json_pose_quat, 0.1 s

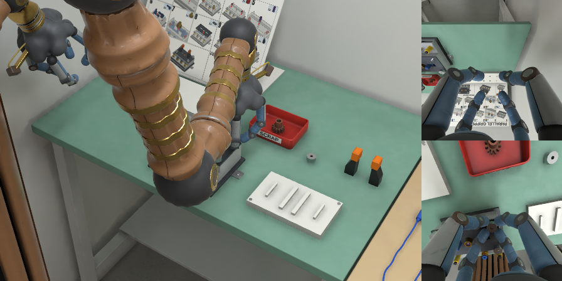R 571 -55 80, 0 0 -100, -75 -66 0, 24, tips 0 -21 177, 22 0 177, 0 22 178, -22 1 178. L 380 304 221, 46 7 -88, -72 61 -33, 50, tips 0 35 179, 35 0 179, 0 -35 179, -34 0 179. Base. Camera -348 -800 1102, 56 50 -66, 67 -74 0
{"right": {"position": [0.571, -0.055, 0.080], "rotation": [0.001, -0.910, 0.415, 0.002], "gripper": 0.024, "thumb": [0.000, -0.021, 0.177], "index": [0.022, 0.000, 0.177], "middle": [0.000, 0.022, 0.178], "ring": [-0.022, 0.001, 0.178]}, "left": {"position": [0.380, 0.304, 0.221], "rotation": [0.228, -0.433, 0.869, -0.076], "gripper": 0.050, "thumb": [0.000, 0.035, 0.179], "index": [0.035, 0.000, 0.179], "middle": [0.000, -0.035, 0.179], "ring": [-0.034, 0.000, 0.179]}, "base": [0.000, 0.000, 0.000]}

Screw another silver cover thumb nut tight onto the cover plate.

{"right": {"position": [0.571, -0.054, 0.082], "gripper": 0.023, "middle": [0.000, 0.020, 0.178]}, "left": {"position": [0.380, 0.303, 0.221], "gripper": 0.049, "thumb": [0.000, 0.034, 0.178], "index": [0.035, 0.000, 0.178], "middle": [0.000, -0.034, 0.178], "ring": [-0.034, 0.000, 0.178]}}
